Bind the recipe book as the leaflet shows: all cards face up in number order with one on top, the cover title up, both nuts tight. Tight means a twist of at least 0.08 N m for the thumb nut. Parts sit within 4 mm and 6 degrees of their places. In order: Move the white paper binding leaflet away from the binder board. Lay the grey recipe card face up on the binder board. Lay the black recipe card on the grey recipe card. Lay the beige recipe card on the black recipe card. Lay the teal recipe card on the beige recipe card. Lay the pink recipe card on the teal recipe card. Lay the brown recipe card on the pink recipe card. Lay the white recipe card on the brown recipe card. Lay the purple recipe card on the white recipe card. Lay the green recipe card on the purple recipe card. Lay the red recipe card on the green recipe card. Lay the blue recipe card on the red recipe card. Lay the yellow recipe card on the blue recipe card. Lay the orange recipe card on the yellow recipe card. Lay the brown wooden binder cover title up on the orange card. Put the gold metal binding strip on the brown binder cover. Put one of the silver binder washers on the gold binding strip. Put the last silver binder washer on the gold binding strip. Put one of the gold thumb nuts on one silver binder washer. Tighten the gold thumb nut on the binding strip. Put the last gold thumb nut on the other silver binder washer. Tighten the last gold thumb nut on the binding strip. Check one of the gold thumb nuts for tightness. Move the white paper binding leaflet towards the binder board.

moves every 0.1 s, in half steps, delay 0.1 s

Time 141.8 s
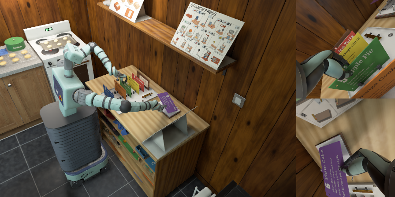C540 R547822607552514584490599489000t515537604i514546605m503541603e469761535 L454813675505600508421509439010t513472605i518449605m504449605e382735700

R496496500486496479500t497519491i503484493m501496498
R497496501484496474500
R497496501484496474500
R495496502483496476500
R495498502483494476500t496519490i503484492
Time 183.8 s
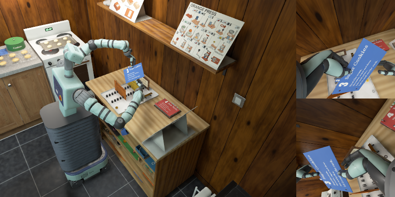C540 R488777636452468582560556557014t513526605i517552606m503553606e459791523 L476760662504579439440453435000t513465604i517456605m503456605e386724689

R491494509t499501501m500497501
Ri500497501m500496501
Rt500503500i500495500m500495500
Rt500504500i500495500m500495500
Rt500504500i500494500m500494500
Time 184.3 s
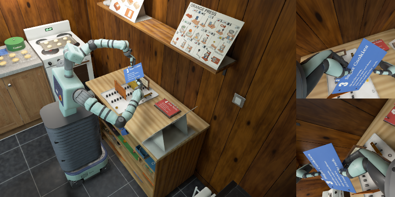C540 R486776639452467581560555558005t513530604i517548606m503548606e460790525 L476760662504579439440453435000t512465604i517456605m503456605e386724689

Rt500504500
Rt500501500i500498500m500499500
Rt501507497i500495497m500499498
Rt502513495i499492496m500497497
Rt502516493i499490495m500495497 Lt501488496i500508497m501504498
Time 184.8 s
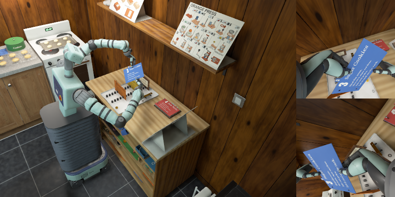C540 R486776639452467581560555558000t513532605i518543606m503544606e460790525 L476760662504579439440453435000t512465604i517456605m503456605e386724689

Lt500496499i500503499m500501499
Lt500501500i500499500m500499500
Li499499500m500499500
Lt500502500i499498500m500498500
Lt500502500i500498500m500497500
Lt500505500i500495500m500495500
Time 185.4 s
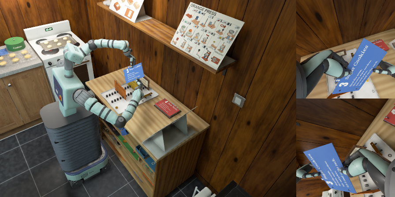C540 R486776639452467581560555558000t513534604i517543605m503544605e460790525 L476760662504579439440453435001t512468605i517454606m503454605e386724689

hold
Lm500497500
hold
R498496499 Li501500500
R501498494499500502500 L495490504
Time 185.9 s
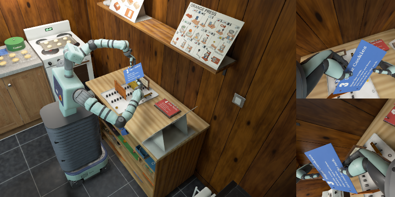C540 R486776639451467581560555558000t513534604i517543605m503544605e460790525 L476760662504579439440453435011t512472605i517449606m503449605e386724689

R506502488 L496484512
R522510475497506505500 L493486523505502498500
R539518464494514512500 L491492536513506497500
R555528454492522520500 L488510546523508494500
R569536448488528528500 L485532555535510489500
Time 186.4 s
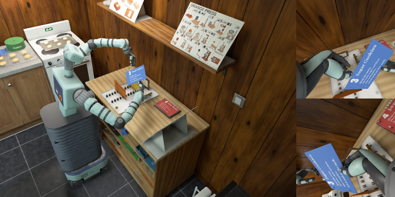C540 R492779634457467584559560553000t513534604i517543605m503544605e458790521 L475758667504582443438457434011t512472605i518449606m503449605e385724690

R580538444485534533500 L482558561547514488500
R585540443482540536500 L481578564552518486500
R590542443481542537500 L482588558550518485500
R592540444483540538500 L483590550545514487500
R593540442483540538500t501514495i499489496e520434514 L486592536533510492500e501528516
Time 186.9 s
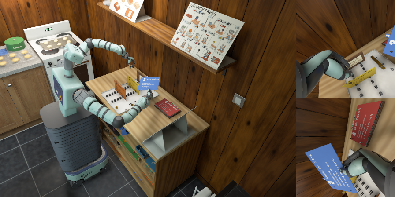C540 R516791619497473596549583525000t513534604i517543605m503544605e458777514 L471776685509598480426493433011t512472605i518449606m503449605e378726700

R590540443481542537500e523438525 L490590524522508496500e508534511
R586540445481540537500e524456537 L494580512511504497500e513538509
R580542453483536534500 L495568504504500497500
R562548471486530527500 L496546500
R542554488487524520500 L496530500
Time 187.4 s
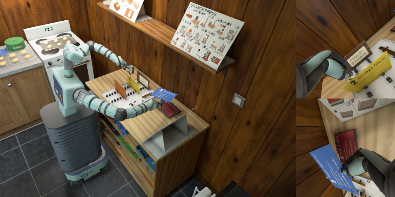C540 R543805604538494593521598498000t512533604i515543606m503543605e464765521 L470800691513599498422509438011t512472605i518449606m503449605e379735703

R522552505492514512500 L497512501
R506546514495506504500
R496536516
R494522512499502502500
R494508508
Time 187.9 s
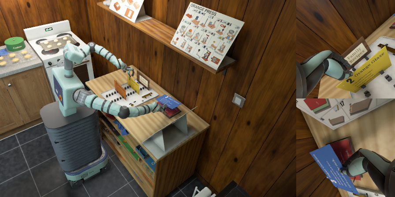C540 R550819604548504588510599490000t512533604i515543605m503543605e467770530 L470804691513599498422509438011t512472605i518449606m503449605e380737704

hold
Rt500515494i501489495
hold
hold
hold
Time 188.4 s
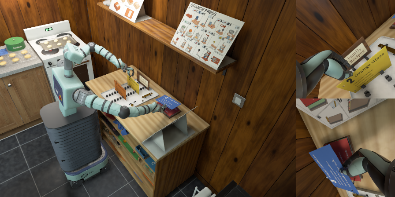C540 R549821605548505587509599490000t512533604i516543605m503543605e467771531 L470804691513599498422509438011t512472605i518449606m503449605e380737704

hold
hold
R495494502
hold
hold
hold
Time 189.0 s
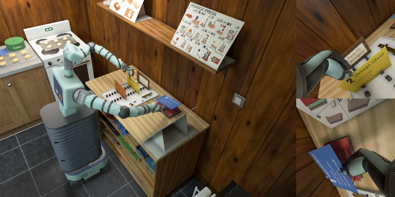C540 R549821605548505587509599490000t512533604i516543605m503543605e467771530 L470804691513599498422509438011t512472605i518449606m503449605e380737704

R496502500501502498500m501497499 L496506500500502500500
R492508498501504498500 L496518498
R489514499500506500500 L498526499
R491518500500506500500 L498530499
R493520501500504500500 L496528498
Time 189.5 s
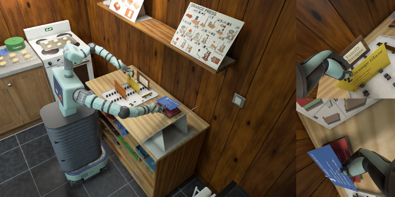C540 R548823605551504586509599490000t512533604i516543605m504544605e467771530 L470808691513599498422509438011t512472605i518449606m503449605e380740704

R496518500 L496518500
R496512500
R496508500 L497500501
hold
hold
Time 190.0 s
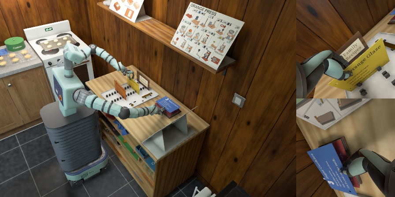C540 R548828605552504585508599490000t512534604i516543605m504543605e467773531 L470813691513599498422509438011t512472605i518449606m503449605e381743704

hold
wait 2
R496486500
R496476500
R497472501 L496496500
R495474502
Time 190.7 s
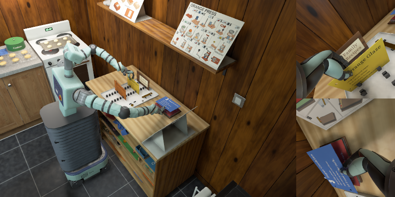C540 R548826605552504585509599490000t512534604i516543605m504544605e467772531 L470813691513599498422509438011t512472605i518449606m503449605e381743704

R495482502
hold
hold
hold
hold
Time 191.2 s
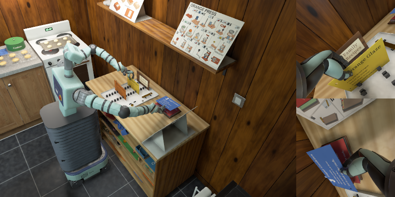C540 R548824605552504585509599490000t512534604i516543605m504544605e467770530 L470813691513599498422509438011t512472605i518449606m503449605e381743704

R497496501501500503500
R497498501500498504500
R496504500499496506500
R496508500499496506500
R497510501
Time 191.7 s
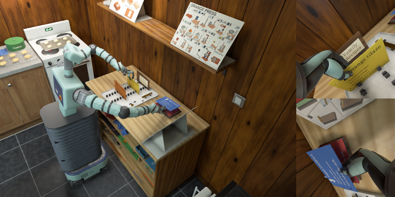C540 R548825605551507586505599490000t512534604i516543605m504544605e467771531 L470813691513599498422509438011t512472605i518449606m503449605e381743704

R497512501
R496508500
R496504500
hold
hold
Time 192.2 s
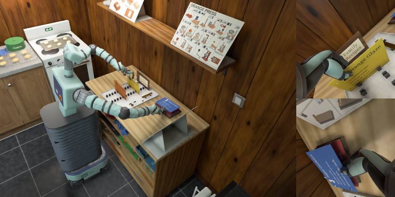C540 R548828605550507586504599489000t512534604i516543605m504544605e467774532 L470813691513599498422509438011t512472605i518449606m503449605e381743704

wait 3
R496506503501500498500
R495514502502502496500t501511496i501491496m500497499 Lt501496500i500504500m500503500
R496508500502502496500t500504499i501497499m500499500 Lt501494500i500507500m500505500
Rt500499500i500501500m500501500
Rt500499500i499502500m500502500 Lt500494500i500507499m500505500
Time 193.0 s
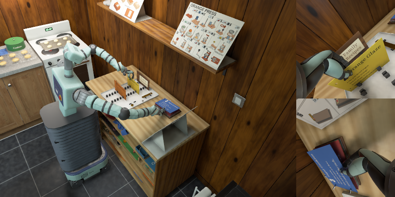C540 R548831605551506586506599490000t512533604i517543605m504543605e467776532 L470813691513599498422509438006t513470605i518452606m503451605e381743704

Rt500499500i499502500m500503500 Lt500495500m500505500
Rt500498499i499502499m500504500 Lt500494498i499506498m500501499
Rt500497500i499503500m500506501 Lt501488495i499509496m501502498
R497498501m500507501 Lt502483492i498512495m501503497
Rt500499500m500508502
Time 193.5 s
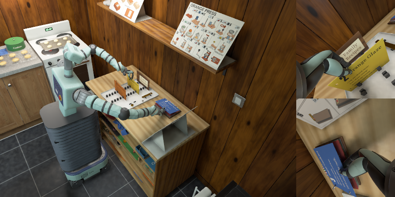C540 R548831605551505586506599490002t512530604i515546605m504544604e467776532 L470813691513599498422509438000t513467605i518456606m503455605e381743704

Rt500501500m500509502 Li498513495m500505498
R496498498m500509503
R490498488m500510503 L497490501
R486498479 L497480501
R485492481i501502500m500501500 L498464499
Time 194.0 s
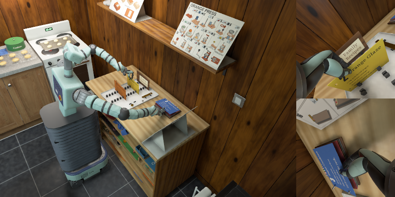C540 R547831604551506586506599490007t512530604i515548605m504551606e466776531 L470812691513599498422509438000t512466604i516457606m503456605e381743704

R486482484t500497500i501504500m500499499 L496446498e496472495
R484464483t500494500i502506500m500501499 L496422500e489458495
R482444482501498498500 L495404502e487452495
R471424490502492492500t501496500 L496388500e482450491
R461414502505486487500i501501500 L496384498497500501500e483452489
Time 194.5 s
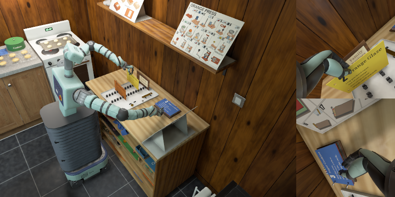C540 R544824599551505586506599491016t512526604i516553605m504554605e464769523 L470796691513599498422509438000t512466604i516457606m503456605e378733703

R447412520508478480500 L498390495493498501500
R432420537511470470500 L497404492489496499500
R420430551514462460500 L496432482479492498500
R411436560516456456500 L496454473468488497500
R407438563517454455500 L496474464460486495500
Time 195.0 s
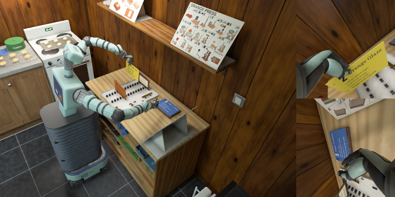C540 R528803605529488595530595503018t513524604i517554605m504555605e459763512 L470769688514598489424503435000t512466604i516457606m503456605e374722701

R409438564517454453500 L494488459454484494500
R410436562517454453500 L494494459451482495500
R411436560517456453500 L494496459451484495500
R420444556516460459500 L493496456451484495500
R432452546516466465500 L493496456451484495500
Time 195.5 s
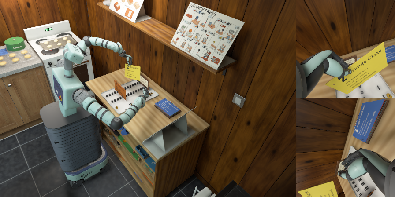C540 R502786622479473594560573534018t513524604i517554605m504555605e456780511 L470766675523584452434477428000t512466604i516457606m503456605e372723703

R450464533511474474500 L494498463457486496500m500503499
R467476521505484485500 L494496468463488497500
R481486511504492493500 L495496475472490497500
L495496484483494498500
L495498493492498498500
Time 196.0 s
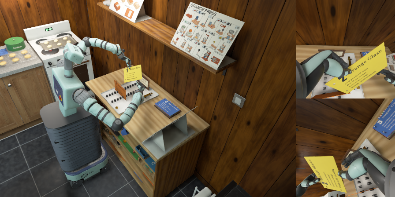C540 R489778630455472585564556552018t513524604i517554605m504555605e456789517 L469765665534561428442453433000t512466604i516457606m503456605e370727707

L496498498
hold
hold
hold
R486500511505504503500
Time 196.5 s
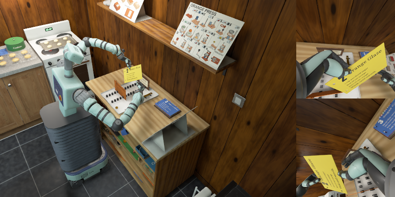C540 R489779629455472585564556552018t513524604i517554605m504555605e456789517 L469765664535558426443451434000t512466604i516457606m503456605e370727707

R474504520510508507500t500502500i500497500m500497500
R467504530511508510500t500503500m500499500
R465500534512508508500t501508498i500494498m500497499
R474494529t500501500i500499500m500499500
R486490520502502501500t500504499i500496499m500498499 Lt501484494
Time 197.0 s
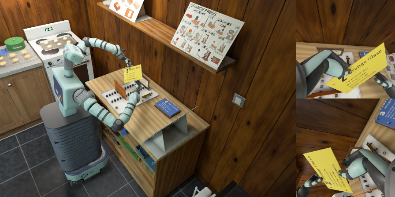C540 R484779635462462585564556553013t513527604i517551605m504553605e456791518 L469765664535558426443451434000t512466604i516457606m503456605e370727707

R493492510t499498501i500501501m500499500
Rt500502501i500496500m500496500
hold
Rt500504500i500496500m500496500
Rt500505500i500496500m500496500
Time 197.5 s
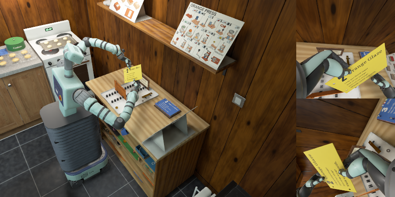C540 R482778638463461585564556553007t513529605i517548605m504550605e458788519 L469765664535558426443451434000t512466604i516457606m503456605e370727707

Rt500505500i500496500m500496500
Rt500504500i500496500m500496500
Rt500499500i500499500m500496500 Lt501488496i501511496m500502499
Rt500505498i500496498m500499499 Lt500496499i501503499m500501500
Rt501512496i499493497m500498499 Lt500501500i500499500m500499500
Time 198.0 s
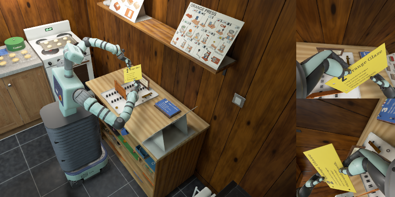C540 R482779638463462585564556553000t513532605i518545606m504545605e458788519 L469765664535558426443451434000t512466604i516457606m503456605e370727707

Rt502519493i499490496m500497498 Lt500501500m500499500
Rt502517493i499491496m500496498 Lt500501499i499497500m500498499
Ri499489495m500495497 Lt500501500i499495501m500497500
Lt500504499i499488501m500494500
Lt501505499i500488499
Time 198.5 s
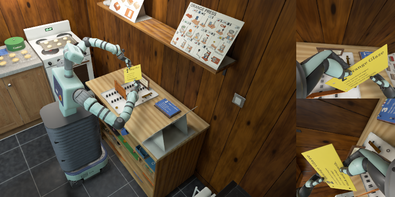C540 R482779638463461585564556553000t513535604i517544605m504545605e458788520 L469765664535558426443451434002t511469605i516457606m503453605e370727707

Lt501504499i501490499
Lt501501500i502496499
L495496502i502500499m501500500
R501500494 L494492508i501502500
R506504485499502502500 L491488513e493492501
